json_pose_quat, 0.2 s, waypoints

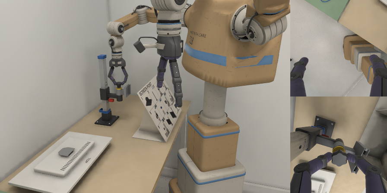R 379 -421 1018, 1 1 -100, -96 30 -1, 25, tips 0 -20 145, 0 22 145. L 350 348 1225, 0 0 -100, 0 -100 0, 126, tips 0 75 146, 0 -74 147. Base. Camera 558 925 1447, -23 -91 -36, -97 25 -3
{"right": {"position": [0.379, -0.421, 1.018], "rotation": [0.005, -0.593, 0.805, 0.000], "gripper": 0.025, "thumb": [0.000, -0.020, 0.145], "index": [0.000, 0.022, 0.145]}, "left": {"position": [0.350, 0.348, 1.225], "rotation": [0.001, 1.000, 0.000, -0.001], "gripper": 0.126, "thumb": [0.000, 0.075, 0.146], "index": [0.000, -0.074, 0.147]}, "base": [0.000, 0.000, 0.000]}

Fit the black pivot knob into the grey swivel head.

{"right": {"position": [0.379, -0.422, 1.014], "rotation": [0.007, -0.525, 0.851, 0.001], "gripper": 0.010, "thumb": [0.000, 0.009, 0.131], "index": [0.000, -0.023, 0.119]}, "left": {"position": [0.351, 0.348, 1.225]}}
